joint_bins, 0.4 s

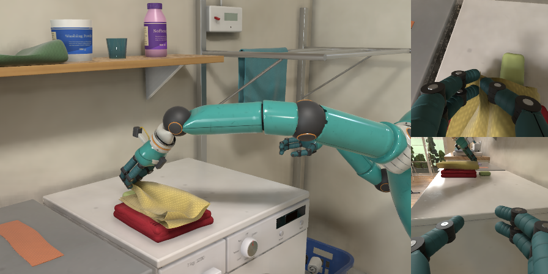R joints 64 15 -21 116 60 -60 68, 472 150 922, 20 96 -17, 98 -19 8, 39, tips 0 -28 145, 12 28 146, -12 28 147. L joints -15 117 19 46 -35 48 -127, 557 756 944, 65 16 -75, 14 -99 -8, 0, tips 0 9 147, 12 -8 148, -12 -7 148. Torso joints 333. Camera -362 1394 1317, 69 -69 -23, -71 -71 0

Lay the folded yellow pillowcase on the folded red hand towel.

128 128 128 128 128 128 128 79 128 128 128 128 128 128 128 128 128 112 133 132 116 146 131 117 73 128 155 132 128 103 131 128 102 131 128
